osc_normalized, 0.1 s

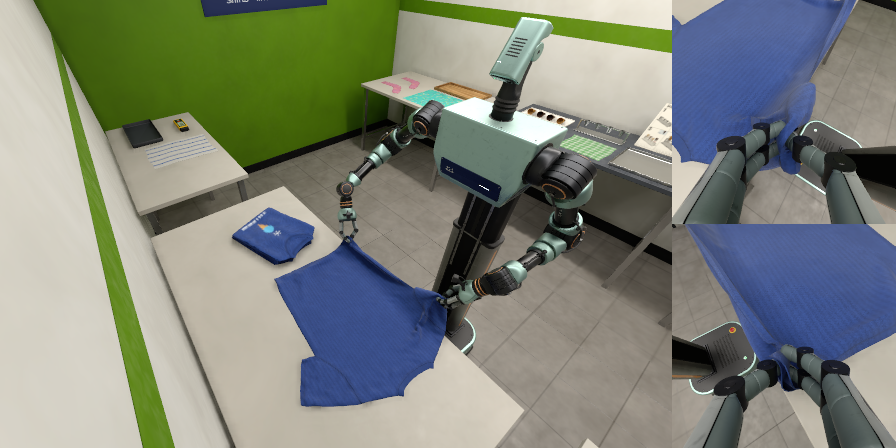R 334 -360 881, 28 53 -80, 88 -47 0, 0, tips 0 -4 146, 12 5 148, -12 4 146. L 281 135 932, 29 -52 -80, -88 -48 0, 0, tips 0 7 146, 12 -6 148, -12 -6 147. Base. Camera 983 443 1895, -43 -61 -67, -81 59 0

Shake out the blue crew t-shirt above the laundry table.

[0.005, 0.000, -0.003, -0.004, -0.001, 0.016, 0.99, 0.000, 0.000, 0.000, 0.000, 0.000, 0.000, 0.000, 0.000, 0.000, 0.044, -0.004, 0.027, 0.007, 0.007, -0.022, 1.00, 0.000, 0.000, 0.000, 0.000, 0.000, 0.000, 0.000, 0.000, 0.000, 0.000, 0.000, 0.000]
